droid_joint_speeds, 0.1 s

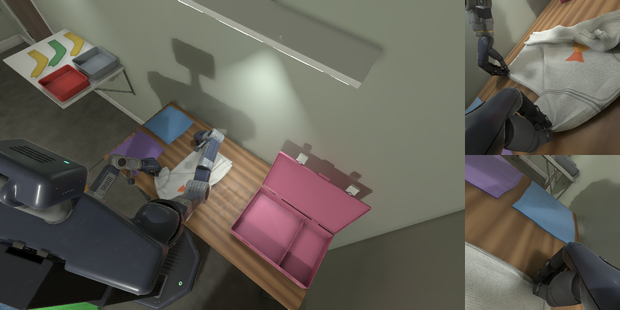R joints 3 47 -9 36 43 -63 -68, 633 -98 17, 2 2 -100, 51 86 3, 0, tips 15 39 125, 21 52 126, 4 51 126, -13 47 122, -28 49 109. L joints 9 -6 -16 102 27 -69 -49, 387 68 16, 2 -2 -100, -61 79 -3, 0, tips 15 -37 126, 21 -51 126, 4 -52 126, -13 -47 122, -28 -49 109. Torso joints 605. Base. Camera -12 -410 1161, 49 9 -87, 27 -96 6

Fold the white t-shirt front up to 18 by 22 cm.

[0.00, 0.07, 0.04, -0.06, 0.10, -0.09, -0.11, 1.00, 0.010, 0.052, -0.041, -0.012, -0.029, -0.020, 0.009, -0.011, -0.011, 0.000, 0.000, 0.000, 0.000, 0.000, 0.000, 0.02, 0.00, 0.02, 0.10, 0.00, -0.11, 0.01, 1.00, 0.010, -0.051, -0.030, 0.002, 0.021, -0.010, 0.009, 0.020, -0.010, 0.000, 0.000, 0.000, 0.000, 0.000, 0.000, 0.001, 0.000, 0.000, 0.00]
